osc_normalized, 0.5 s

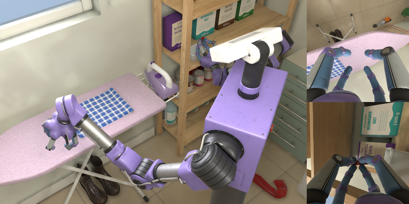R 435 -774 148, 68 -65 35, 67 34 -66, 18, tips 0 -19 178, 18 0 178, -1 19 178, -19 0 178. L 735 220 157, 41 2 -91, -6 100 0, 64, tips 0 42 179, 42 0 179, 0 -42 179, -43 0 179. Camera -71 834 1255, 34 -64 -69, -89 -45 -2

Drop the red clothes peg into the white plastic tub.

[0.216, -0.132, -0.001, 0.004, 0.002, 0.267, 0.97, 0.000, 0.000, 0.000, 0.000, 0.000, 0.000, 0.000, 0.000, 0.000, 0.000, 0.000, 0.000, 0.001, 0.002, -0.001, 0.000, 0.000, 0.000, 0.34, 0.000, 0.000, 0.000, 0.000, 0.000, 0.000, 0.000, 0.000, 0.000, 0.000, 0.000, 0.000]
